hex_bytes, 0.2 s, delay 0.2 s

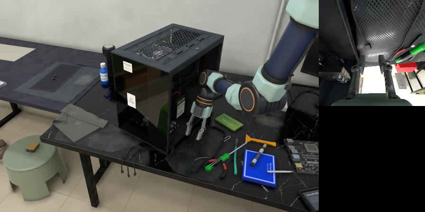R 148 715 815, -23 93 -29, 84 4 -54, 36. Base. Camera 789, 1 58 82, 100 -1 0

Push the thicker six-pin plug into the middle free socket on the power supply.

8137E48027D98087AD9F6800800800
